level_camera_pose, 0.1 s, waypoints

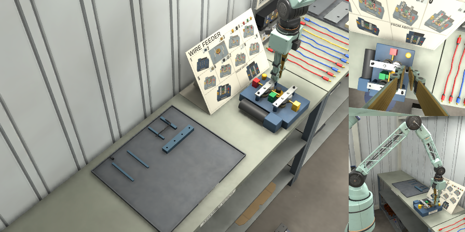R 412 1210 1273, 0 100 0, 65 0 76, 15. Base. Camera 2099, -2 76 65, 100 3 0
R603803568500600500565500576015 B500500500

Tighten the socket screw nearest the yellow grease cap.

R603803568500600500536500593015
